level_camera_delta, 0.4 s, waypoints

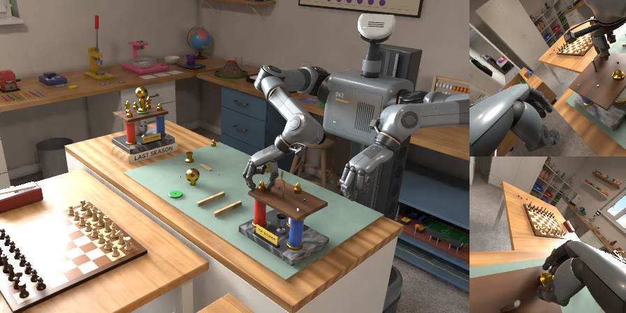R 93 623 1189, -3 100 0, -100 -3 7, 30, tips 17 23 124, 26 70 125, 6 70 124, -13 40 67. L 336 547 1020, 0 100 0, 89 0 46, 35, tips 17 -21 123, 26 -72 124, 6 -72 124, -13 -40 66. Base. Camera 799, 1 40 91, 100 -2 0

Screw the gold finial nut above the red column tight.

R501500499501410499500t500499500i500500500m500501500r500500500 L500500499500500500499t500500500i500500501m500499500r500500500 B500500500
